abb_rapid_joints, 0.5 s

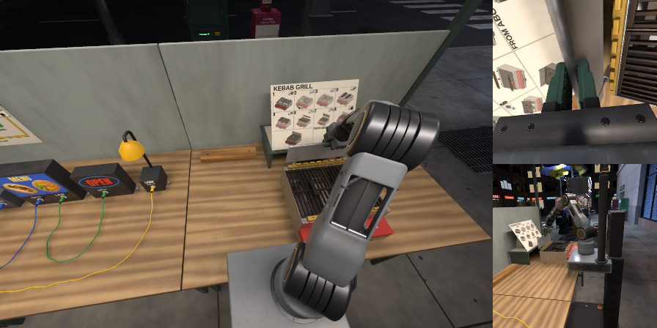R joints 35 29 98 27 34 -145, 534 -273 261, 45 0 -89, -89 0 -45, 12. Torso joints 579. Base. Head -8 50. Camera 17 155 802, 64 -9 -77, -14 -99 0
MoveAbsJ [35.0,28.8,97.7,27.5,34.0,-145.3], vmax, fine, tool0;
g_MoveTo 11.6;
Set_torso [578.9];
Set_base [0.0,0.0,0.0];
Set_head [-8.2,50.0];

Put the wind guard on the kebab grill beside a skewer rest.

MoveAbsJ [35.1,29.3,98.1,28.3,33.2,-146.3], vmax, fine, tool0;
g_MoveTo 0.5;
Set_base [0.1,0.0,0.0];
